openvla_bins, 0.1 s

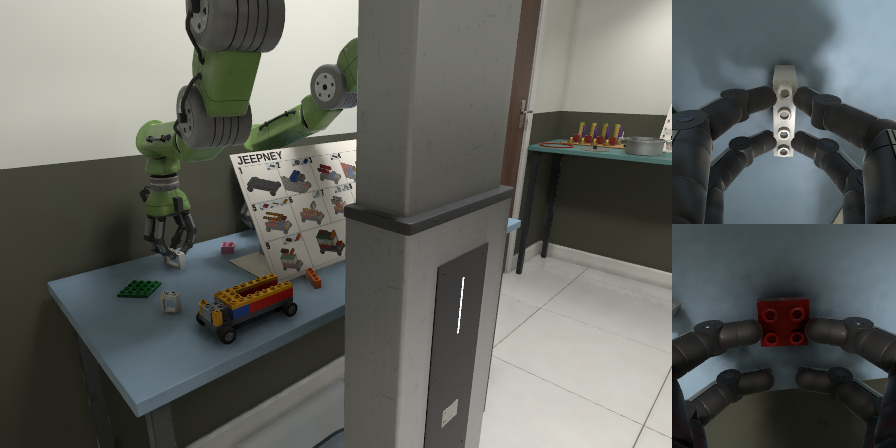R -210 14 1251, 0 95 31, -81 18 -56, 25, tips 18 -20 131, 18 21 131, -18 15 129, -18 -15 128. L -382 62 1005, 0 95 31, 56 -25 79, 9, tips 18 13 145, 18 -13 145, -18 -12 145, -18 13 145. Base. Camera 413, 0 -95 -31

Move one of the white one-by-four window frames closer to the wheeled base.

128 128 127 128 128 128 21 128 128 128 128 128 128 128 128 128 128 128 128 128 128 128 128 128 128 0 128 128 128 128 128 128 128 128 128 128 128 128 128 128 128
